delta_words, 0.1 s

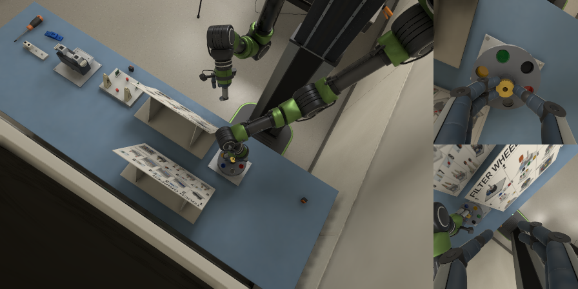R 115 940 564, 0 100 0, -31 0 95, 41, tips 0 -30 145, 12 29 147, -12 29 147. L 213 1215 373, -1 100 2, 98 1 -21, 19, tips 0 19 144, 12 -17 146, -12 -16 146. Base. Camera 1328, 10 93 34, 99 -11 0

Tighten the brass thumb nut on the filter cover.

R right 0 open 1t500500500i500500500m500500500 L up 1 near 1 tipnear 1 cw 40 close 15t500469484i500523490m500523490 B500500500
